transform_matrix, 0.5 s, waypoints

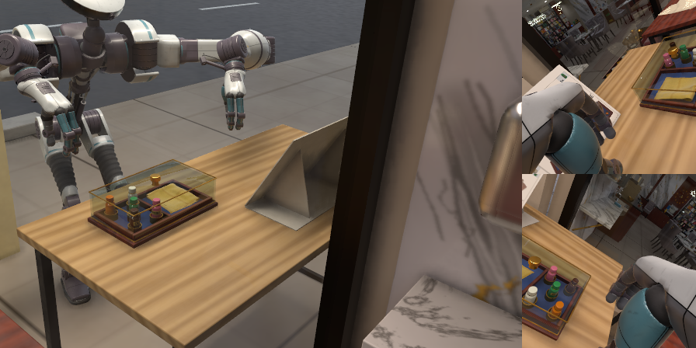R 730 -296 233, 9 2 -100, 96 26 9, 74, tips 21 11 153, 30 105 155, 6 105 155. L 661 269 181, 12 -5 -99, -93 34 -13, 33, tips 22 -31 153, 30 -84 154, 5 -84 155. Camera 2057 -652 803, -72 54 -43, 57 82 7
right matrix: -0.261 0.961 0.086 0.730 0.965 0.260 0.024 -0.296 0.001 0.089 -0.996 0.233; gripper: 0.074; thumb: 0.021 0.011 0.153; index: 0.030 0.105 0.155; middle: 0.006 0.105 0.155
left matrix: -0.345 -0.931 0.124 0.661 -0.939 0.341 -0.048 0.269 0.003 -0.133 -0.991 0.181; gripper: 0.033; thumb: 0.022 -0.031 0.153; index: 0.030 -0.084 0.154; middle: 0.005 -0.084 0.155

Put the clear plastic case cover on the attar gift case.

done
